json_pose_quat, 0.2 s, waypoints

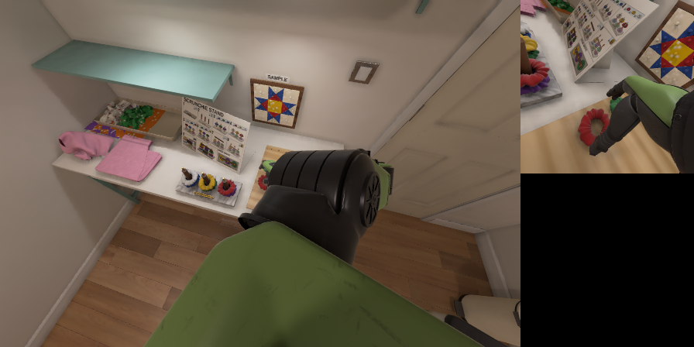R 287 -433 842, 10 11 -99, 78 -62 1, 96, tips 15 -12 123, 24 105 125, 6 106 125, -10 40 66. Base. Head -58 60. Camera 85 -57 1613, 26 -42 -87, -85 -53 0
{"arm": {"position": [0.287, -0.433, 0.842], "rotation": [0.028, -0.899, -0.433, -0.066], "gripper": 0.096, "thumb": [0.015, -0.012, 0.123], "index": [0.024, 0.105, 0.125], "middle": [0.006, 0.106, 0.125], "ring": [-0.010, 0.040, 0.066]}, "base": [0.000, 0.000, 0.000], "head": [-1.012, 1.049]}

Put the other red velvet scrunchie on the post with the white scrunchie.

{"arm": {"position": [0.285, -0.436, 0.839], "rotation": [0.031, -0.902, -0.425, -0.066], "index": [0.024, 0.106, 0.124], "ring": [-0.010, 0.041, 0.065]}}
